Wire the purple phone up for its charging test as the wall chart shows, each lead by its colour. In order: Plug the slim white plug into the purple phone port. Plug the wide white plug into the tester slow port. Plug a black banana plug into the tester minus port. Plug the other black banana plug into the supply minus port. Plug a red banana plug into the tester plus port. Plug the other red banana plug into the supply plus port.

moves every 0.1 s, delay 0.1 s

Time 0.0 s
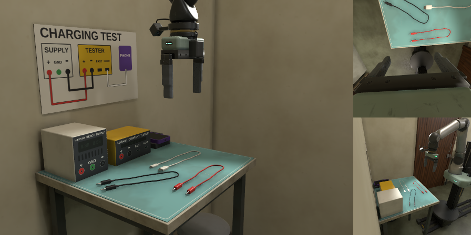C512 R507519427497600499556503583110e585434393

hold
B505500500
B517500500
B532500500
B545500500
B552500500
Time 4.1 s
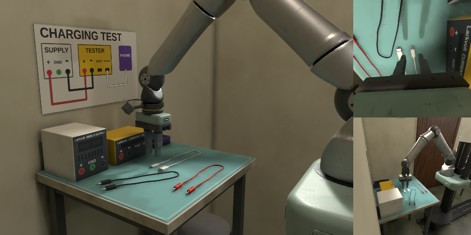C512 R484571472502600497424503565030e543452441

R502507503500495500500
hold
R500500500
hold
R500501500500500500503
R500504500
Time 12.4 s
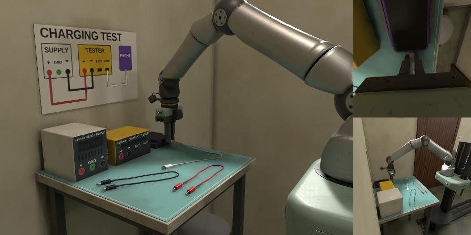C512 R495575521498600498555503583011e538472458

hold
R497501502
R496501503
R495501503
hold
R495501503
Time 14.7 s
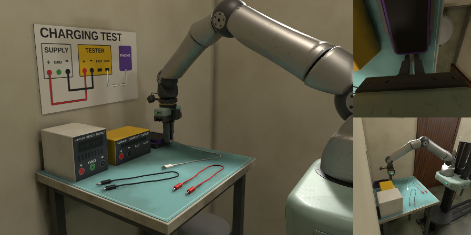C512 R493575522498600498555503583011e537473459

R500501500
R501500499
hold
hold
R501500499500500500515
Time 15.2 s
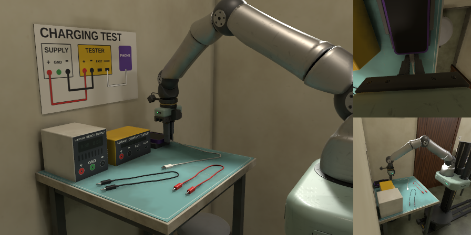C512 R493575522497600499555503583011e538472458

hold
R500500500
hold
hold
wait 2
R501490499500500500504
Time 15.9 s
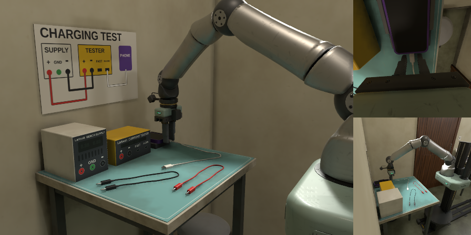C512 R494575522497600499555503583026e538472458

R501480498
R502479497500497500500
R502485496500494500500
R502490491500490500500
R501493485500486500500
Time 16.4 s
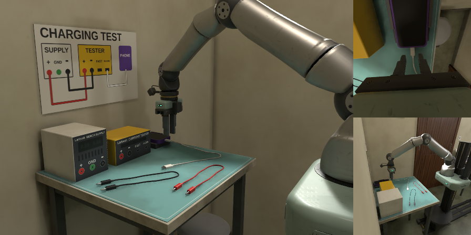C512 R494567520497600499552503586030e540467456

R500494479500484500500
R500495475500483500505
R500495471500482499500
R500497469500482499497
R500499469499482500500
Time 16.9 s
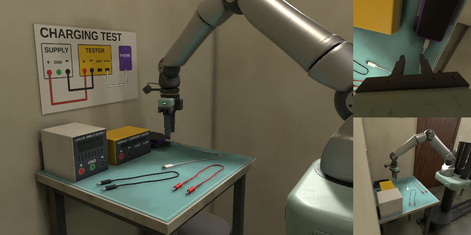C512 R495564509498600498523502597035e543458450

R500500471499481500500
R499501471500481500500
R499503470500481500500
R500504471500482500500
R499504472500482500500
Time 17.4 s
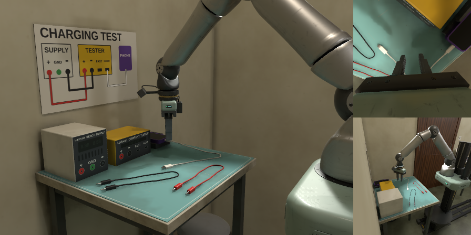C512 R495564493499600497487503599032e546451444

R500505472500482500500
R500507475500483500500
R500508477499484500500
R500508480499485500500
R501509482500486500500
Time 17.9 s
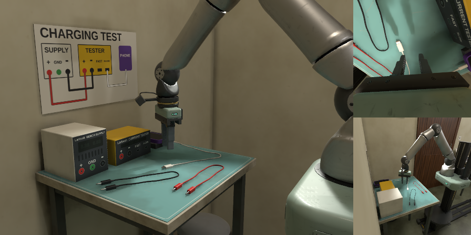C512 R495568478500600497456503590032e548448440

R501510485500487500500
R501513488500491500500
R502516492500495500500
R501511495
R501504498500499500500
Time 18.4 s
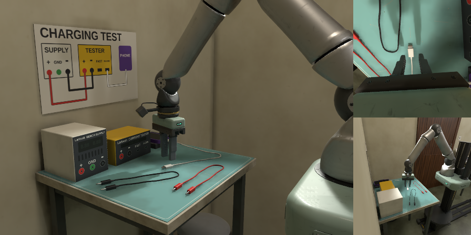C512 R496574471500600497439503579032e546449440

hold
hold
R499503500500501500503
R499506500500501499496
R500508500500501499500
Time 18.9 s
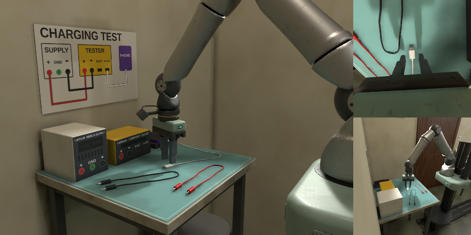C512 R496576471500600497438503579032e546449441

R501508500500501500500
R501509500
R501508500500501500500
R500505501
R500501500500500500503
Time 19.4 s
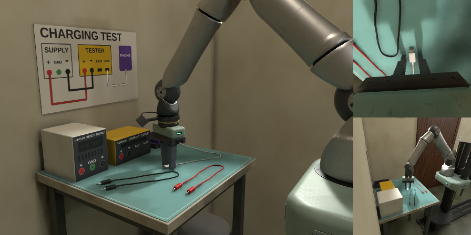C512 R496580471501600497440503580028e543452442

R500500500
R500500500500500500495
hold
hold
R500500500500500500474
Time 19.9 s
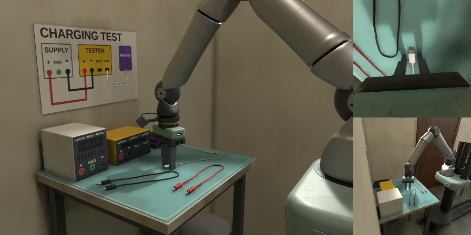C512 R496581471501600497440503580026e543452442

hold
hold
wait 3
R499491501500502500500
R499483502500504500500
R498483503500505500500
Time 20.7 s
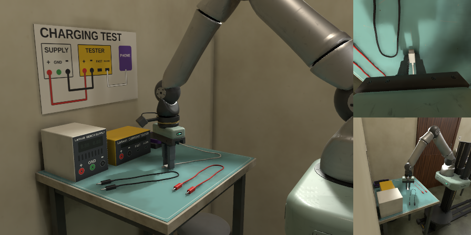C512 R496579471501600497441503580015e544452442

R498488504500507500500
R497493506500511500500
R497496508500514500500
R496497510500515500500
R495497511500516500500
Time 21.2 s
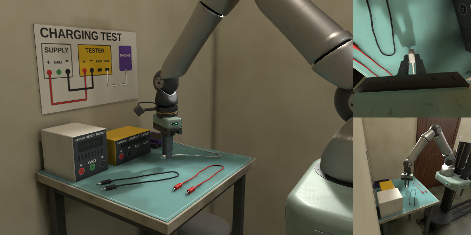C512 R495573473500600497456503590015e545450440

R495497511500517500500
R495498512500518500500
R495499513500519500500e492505498
R494500515500519500500
R494499514501518500500
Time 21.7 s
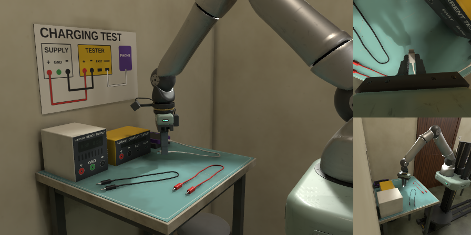C512 R492572480499600497488503599015e542452440

R495500514501518500500
R495501513500518501500
R496503513500518500500
R497504513500517500500
R495503512500516500500
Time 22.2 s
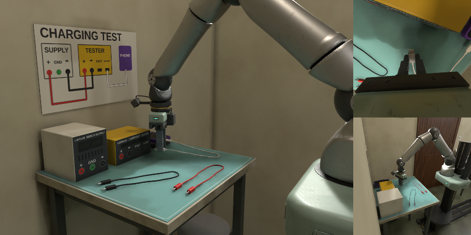C512 R489572487498600498522503597015e538456441

R495503512500516500500
R494504511500515500500
R492503510500513500500
R490503509500511500500
R488503509500507500500
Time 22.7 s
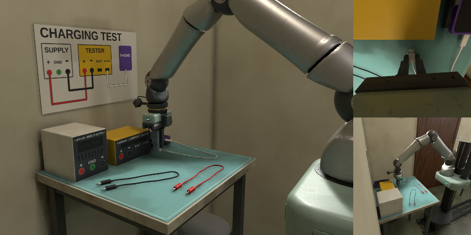C512 R485574493498600498550503587015e534461442

R487503509
R492501506500501501500
hold
hold
hold
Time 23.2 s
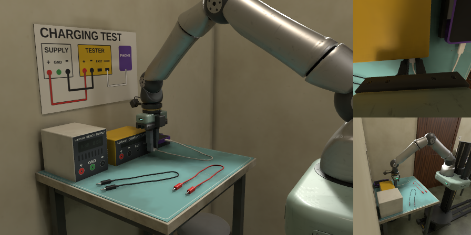C512 R481575496497600498555503583015e531465444

R499499501
R498498502501500499500
hold
R498500501
hold
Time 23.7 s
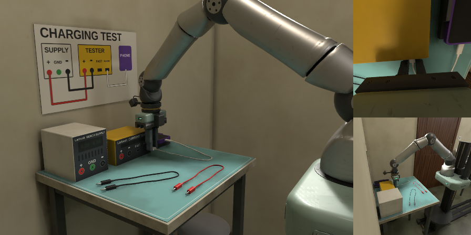C512 R480575497498600499555502583015e531466444

R498500501
R498500501
R498500502
R499500501
hold
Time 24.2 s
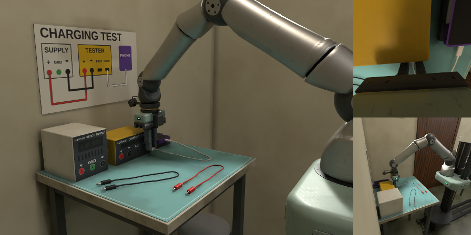C512 R479575497498600499555502583015e530467444

hold
R499499501
R498499502
R496499503
R496499503
R495500503
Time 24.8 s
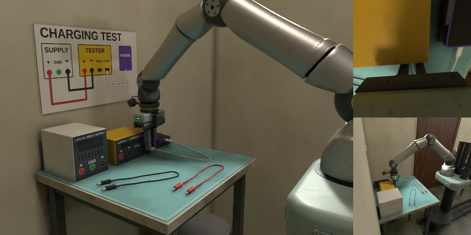C512 R479575498498600499555502583015e530468444

R495500503
R494500504
R494500504
hold
hold
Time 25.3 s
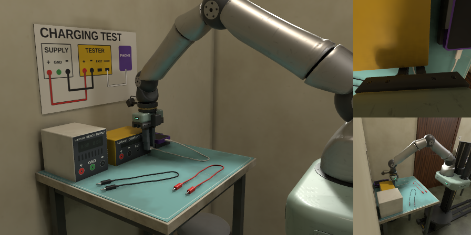C512 R478575499499600498556502583015e529469445

R496500503
hold
R495499503
R494499504
hold
R493499505
hold
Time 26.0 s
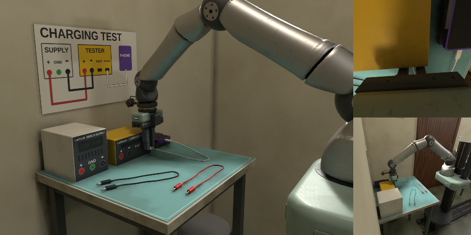C512 R478575499500600498556502583015e529470445

hold
R495499504
R496499503
R498499502
R499499501
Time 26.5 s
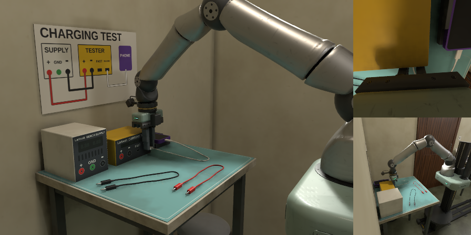C512 R478575499499600498556502583015e529469445

R500499500
R501499499
hold
hold
R500499499500500500514
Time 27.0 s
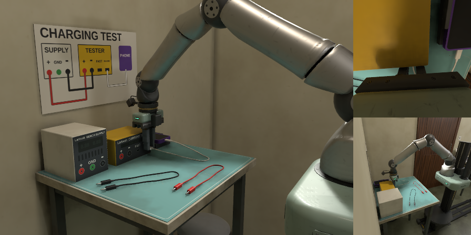C512 R478575499498600499556502583015e530468445

hold
R500499500
hold
hold
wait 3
R501490498
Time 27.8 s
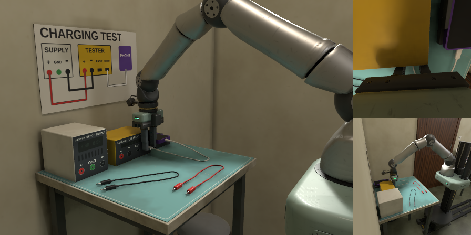C512 R478575499498600499556502583029e530468445

R502480497
R503480495499497501500
R504486493499494501500
R504491487500491501500
R501493479501487502500
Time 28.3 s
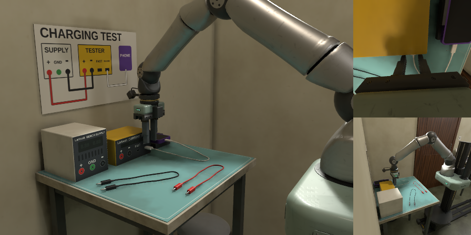C512 R479567496497600498552503585029e533462443

R499495470501485502500
R497496464501484502500
R494497460501484503500
R491498459501484503500
R488499461501483502500
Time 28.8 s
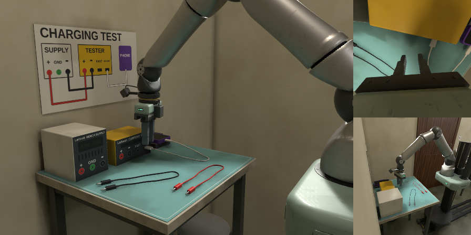C512 R478565480492600499526503597029e538453435

R486500465500482502500
R484500469499483503500
R482501472499483504500
R481503473499483504500
R482504473499483503500e495503496
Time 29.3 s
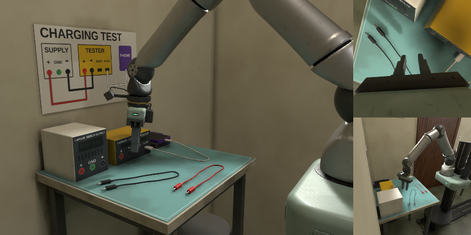C512 R471564463488599496496503600029e538450430

R483504474499484503500
R483504476499484504500
R484505479499485504500
R486506480500486503500
R488508483500487502500
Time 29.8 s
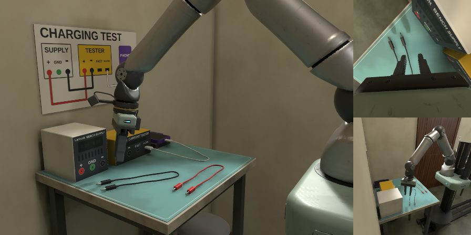C512 R461567448483598490463503593029e536452430

R489509486499489502500
R490513490499492502500
R491516493500494501500
R495511496
R498504499
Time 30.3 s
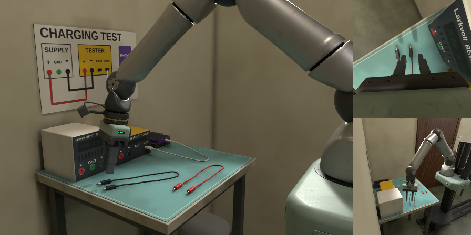C512 R455573441483598486446502584029e531458432

R500500500
hold
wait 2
R501504499500500500497
R502508499500501500495
R502509499
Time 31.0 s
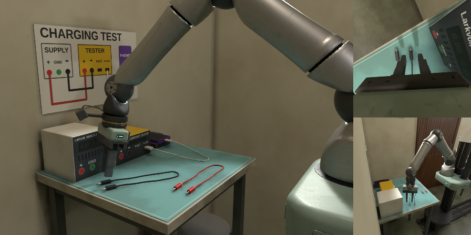C512 R455575441483597486445502584026e530459432

R501509499
R501510499
R500509499
R500505500
R500502500500500500503
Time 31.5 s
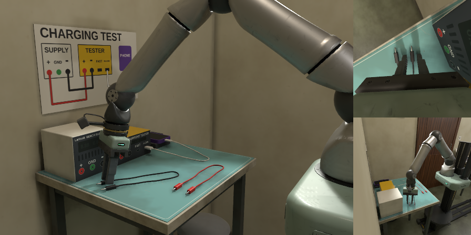C512 R455580440483597486446502584024e529461432

hold
R500500500500500500495
hold
hold
hold
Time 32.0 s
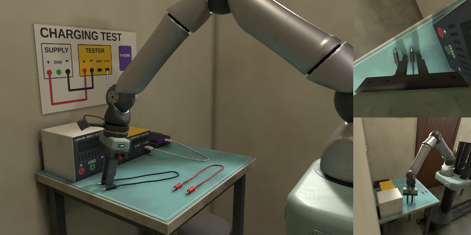C512 R455581440483597486446502584022e528461433

R500500500500500500478
hold
hold
hold
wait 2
R501491500500502500500
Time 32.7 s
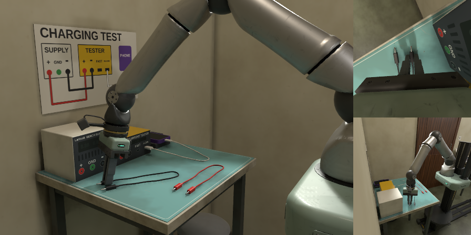C512 R455581440483597486446502584009e528461433

R503482500500505500500
R504481502500507500500
R504486504500508500500
R505490509500511500500
R507492513500514500500
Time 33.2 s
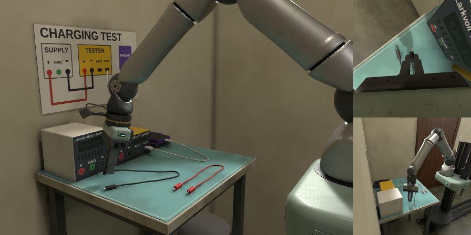C512 R457573442481597488456502590009e532456430

R509494516500516500500
R512495520500517499500
R514497522500518499500
R515498524500519500500
R515499524500519500500
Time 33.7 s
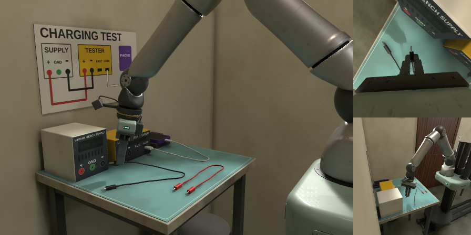C512 R463570452479598495487502599009e535452429

R516499524500518500500
R515500524500518500500
R514502524500519500500
R512504525500518500500
R510506525501517500500
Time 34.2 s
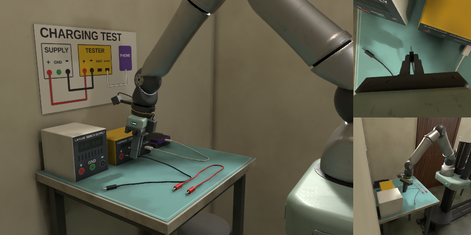C512 R471570465478597502523503597009e537450429

R508506523501517500500
R504506519500516500500
R501506516500514500500
R498506513500512500500
R492505511500508500500
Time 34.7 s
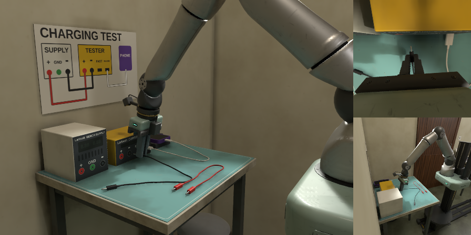C512 R474574475480597509550503586009e534454430

R489504511
R491503506500501500500
hold
R500500500
hold
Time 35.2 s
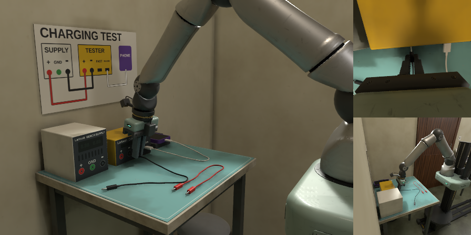C512 R470575479480597510555503583009e531458430

hold
hold
R499499501
R499499502
R499500502
R498500502
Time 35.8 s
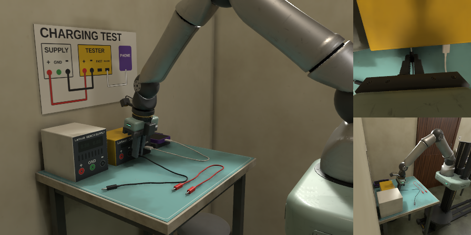C512 R470575479480597510555503583009e531458431

R497500501
R498500502
R498500502
R498500502
hold
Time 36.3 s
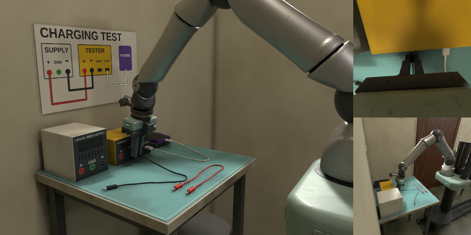C512 R469575480480598510555503583009e530459431

hold
R498501502
hold
R497501503
R496501503
R496501503
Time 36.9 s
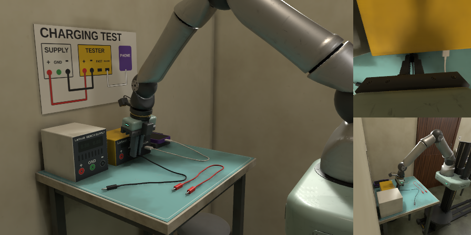C512 R468575480480598510555503584009e530459431

R496501503
R495501503
R494501504
R493501504
R494501504
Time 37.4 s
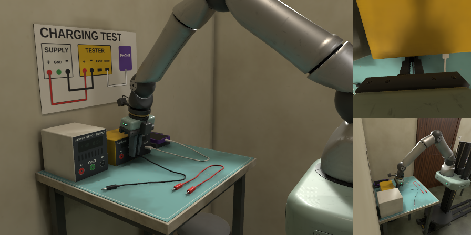C512 R467575481481598510555503583009e529460432

hold
Re497502498
hold
R495501503
hold
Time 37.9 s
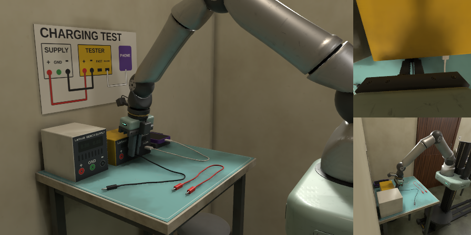C512 R466575481481598509555503583009e528461431

R495501504
R494501504
R493500505
R493500506
hold
hold
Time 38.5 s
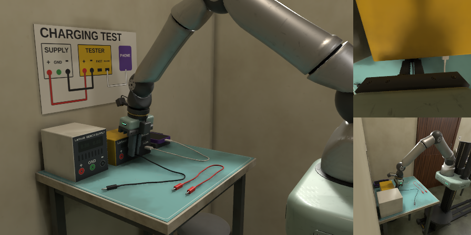C512 R466575481482598509555503583009e528461431

R494500505
R495501504
R497501503
R499501502
R501501500
R502500500
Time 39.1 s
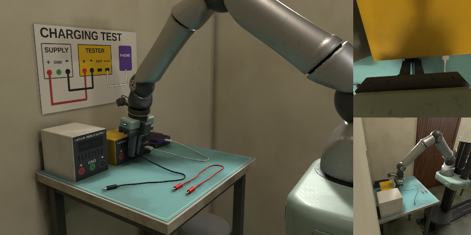C512 R466575481480598510555503584009e528460431

R502500499
hold
hold
R502500500500500499514
R501500500
hold
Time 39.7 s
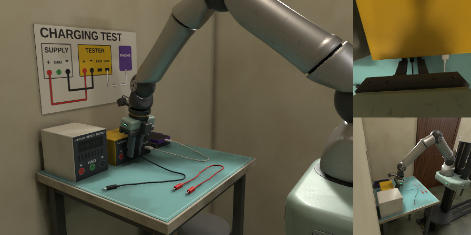C512 R467575482480597510555502583023e529460431

hold
hold
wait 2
R503489498
R505479496500499500505
R507480493500497501500
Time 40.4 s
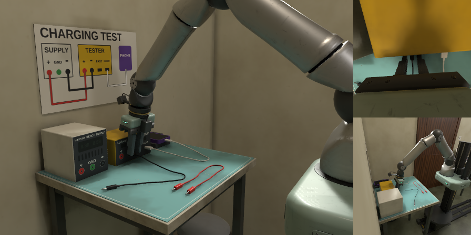C512 R467572481480598510555502584026e529459430

R506488492500494502500
R505492488501489502500
R503495483501486503500
R500496477501484503500
R499496474501484503500
